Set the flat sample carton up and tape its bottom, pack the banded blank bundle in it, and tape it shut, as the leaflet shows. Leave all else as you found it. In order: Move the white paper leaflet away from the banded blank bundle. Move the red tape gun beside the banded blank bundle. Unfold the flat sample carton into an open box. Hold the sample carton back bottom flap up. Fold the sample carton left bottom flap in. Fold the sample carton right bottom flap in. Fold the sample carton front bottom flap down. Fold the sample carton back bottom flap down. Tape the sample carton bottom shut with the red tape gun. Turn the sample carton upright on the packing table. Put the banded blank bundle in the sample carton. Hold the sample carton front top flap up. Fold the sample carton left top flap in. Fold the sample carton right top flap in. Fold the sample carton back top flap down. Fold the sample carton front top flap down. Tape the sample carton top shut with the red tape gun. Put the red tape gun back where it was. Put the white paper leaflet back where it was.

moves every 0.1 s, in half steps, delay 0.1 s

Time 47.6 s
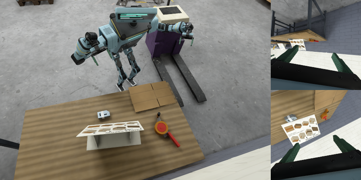C557 R453690438549545425587472540110e381728482 L651727546476542412593482467110e613742640

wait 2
L499494494497500501500
L496486488493500503500
L490478482491502506500
L487468475489502507500
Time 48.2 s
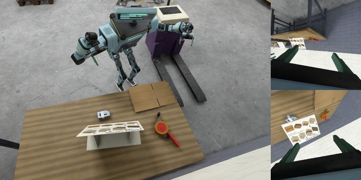C557 R453690438549545425587472540110e381728482 L650725544475537411593483467110e614742639

L484458469485502509500e510492492
L480448464480502513500e511492490
L478440460478504517500e512494484
L473430457476504520500e513494482
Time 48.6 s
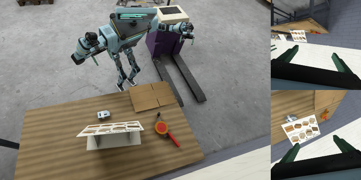C557 R453690438549545425587472540110e381728482 L646714536470522407593487467110e616741636

L470422458474504522500e514494481
L468414461474506526500e517492477
L467408463474506531500e518490476
L467402465473508535500e518488476
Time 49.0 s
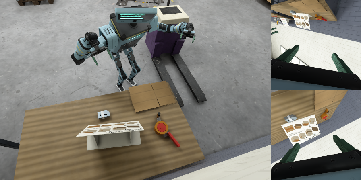C557 R453690438549545425587472540110e381728482 L639696527464499407593499465110e620738632

L468400468473510540500e518486476
L471396470475510543500e518482476
L474396474476510549500e518480476
L476398478479512553500e518478476
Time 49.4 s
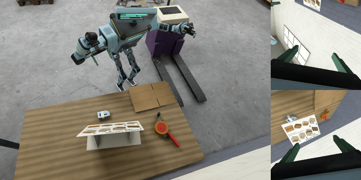C557 R453690438549545425587472540110e381728482 L632673521463470412587521456110e624734626

L482404479484512556500e518476476
L489410479489514559500e518472476
L497422479493514560500e517470477
L500432477498514563500e516468479
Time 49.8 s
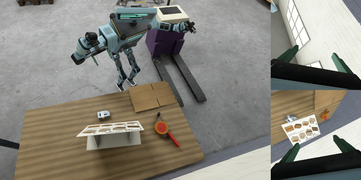C557 R453690438549545425587472540110e381728482 L630654516472448419566551445110e628728621

L505444473502512565500e514466485
L512458470507512568500
L514474466512510567500
L515490465517508567500
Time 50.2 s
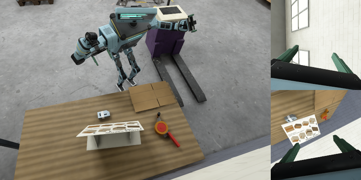C557 R453690438549545425587472540110e381728482 L632645510493443418528578444110e631720618

L515506465521506568500e508460495
L514520466524506567500
L512532470527506566500
L506540475528504568500e503462502
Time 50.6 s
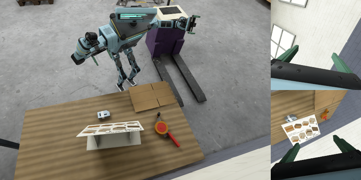C557 R453690438549545425587472540110e381728482 L635648503514460410482589458110e632712617

L497544482528504568500e502458501
L489544488529504566500e502462501
L482546495529504563500e501470498
L476552501531504560500e501472503
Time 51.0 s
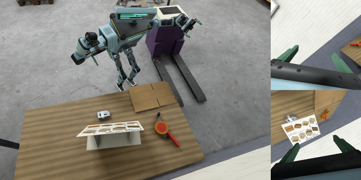C557 R453690438549545425587472540110e381728482 L633658500524490404439576477110e633704617

L470554507531504555500e500468504
L464554513532502551500e499472502
Re499500502 L459556519534500547500e499474502
L459556524536498544500e496472502
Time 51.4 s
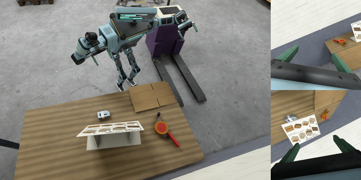C557 R453690438549545425587472540110e381728483 L626670503521522405413549493110e632698618

L459552531535498538500e496476502
L459548535533498535500e495478504
L460546537532496532500e496480502
L462540538531496526500e496480502
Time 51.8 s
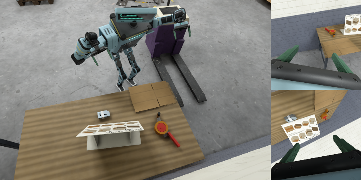C557 R453690438549545425587472540110e381728482 L617681510513549414403524499110e631693619

L464536539530498524500e496480507
L467530541527498521500
L471526538524498518500
L476524534522498514500e496488502
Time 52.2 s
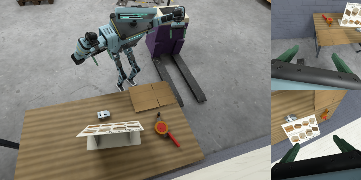C557 R453690438549545425587472540110e381728482 L609688518505567426400509501110e631691621

L479518529519498512500
L482514524515498510500
L487510520512498507500
L491506514508498505500
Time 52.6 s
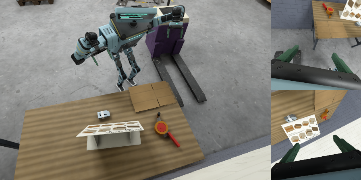C557 R453690438549545425587472540110e381728482 L606691524501575434400501500110e630689621

L495504508
hold
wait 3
R502500501501500498500
R504500500502500497500
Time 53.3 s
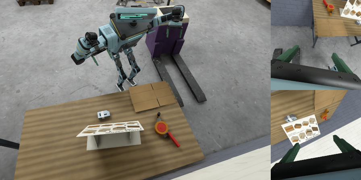C557 R453690438549545425587472540110e381728482 L605692525500576435400500499110e630689621

R507502500503500495500
R510502499507500493500e505502492
R513502501508500491500e510502488
R516500501509500489500e509504486
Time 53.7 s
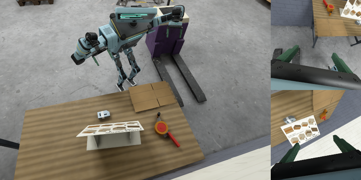C557 R455690438551546427586466539110e382728481 L605692525500576435400500499110e630689621

R519502500511500486500e510500488
R523502500514500485500e510500485 Le499494502
R527502503515500484500e512498484
R528500504518500483500e512500481
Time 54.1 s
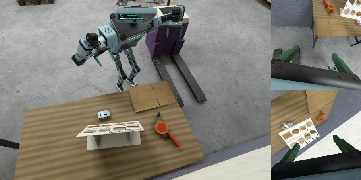C557 R460691438556546431582454535110e384728478 L605691525500576435400500499110e630689622

R530500505519500481500e514498481
R532500506522500481500e518496478
R533500507523500482500e516496479
R535500508524502480500e518492478
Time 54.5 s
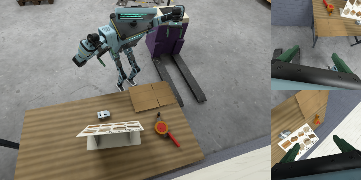C557 R466691439562548438574438527110e388727473 L605692525500576435400500499110e630689622

R537500509524502480500e517492480
R539498510526502481500e519490477
R540498511531504481500e518486476
R539498513532504482500e520484475
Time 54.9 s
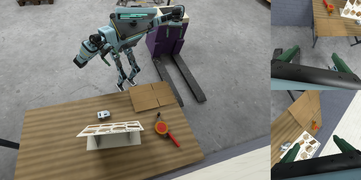C557 R474691441568550447564424511110e391725468 L605692525500576435400500499110e630689622

R539496513531504484500e520486475
R538496515531506484500e519484477
R535498515533508485500e517480480
R535498515535508486500e516476482
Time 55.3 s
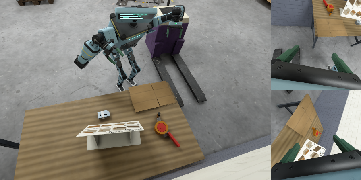C557 R483690444572553456554417489110e395721463 L605692525500576435400500499110e630689622

R535498515535510489500e517476480
R533498516534512491500e517476480
R530498516534512491500e514472485
R528500515536514492500e514476485
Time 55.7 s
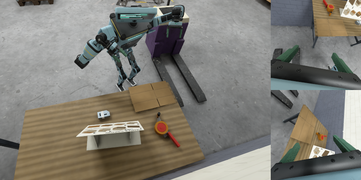C557 R490690447574558464545419463110e399715460 L605692525500576435400500499110e630689622

R525500513535516494500e513474487
R523500512535518494500e511470490
R521500511534520495500e507466493
R518500509534520495500e505466496
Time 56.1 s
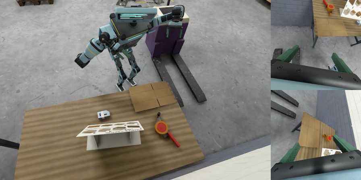C557 R496690450573562471535430437110e401708457 L605692525500576435400500499110e630689621

R514502509533522497500e502472497
R512502507532522499500e505470496
R511502505530522498500e503468499
R508502503530524498500e497470501
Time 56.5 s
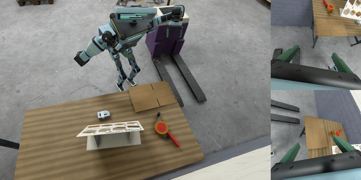C557 R499690451570567475521448417110e402702456 L605692525500576435400500499110e630689622

R505502503527524498500e499474502 Le500500500
R503502502527524498500e500476504
R504502500524524499500e500474504
R503502499523524498500e497478505
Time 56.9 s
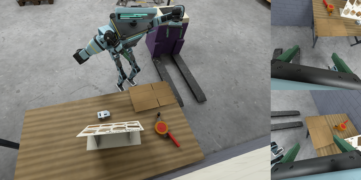C557 R500691452566571477504466406110e402696457 L605691525500576435400500499110e630689622

R501502498523524498500e498484503
R499500497520522498500e498484503
R498502496519520500500e497482505
R498502496517520499500e493482507
